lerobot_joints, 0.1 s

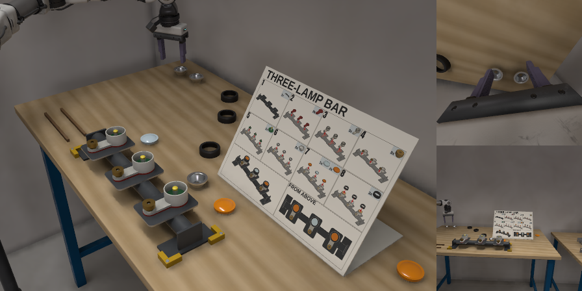R joints -45 95 94 79 86 86 118, 845 55 101, 3 0 -100, -46 89 -1, 70. Torso joints 683. Base. Camera 72 -1262 711, 50 68 -54, 80 -59 -1
{"j1.pos": -44.5, "j2.pos": 94.7, "j3.pos": 94.0, "j4.pos": 79.0, "j5.pos": 85.7, "j6.pos": 85.6, "j7.pos": 118.4, "grip.pos": 64, "t1.pos": 682.9, "forward.pos": 0.0, "left.pos": 0.0, "turn_left.pos": 0.0}

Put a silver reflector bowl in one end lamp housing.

{"j1.pos": -40.2, "j2.pos": 92.9, "j3.pos": 95.0, "j4.pos": 65.8, "j5.pos": 85.8, "j6.pos": 85.8, "j7.pos": 126.2, "grip.pos": 64, "t1.pos": 682.8, "forward.pos": 0.0, "left.pos": 0.0, "turn_left.pos": 0.0}
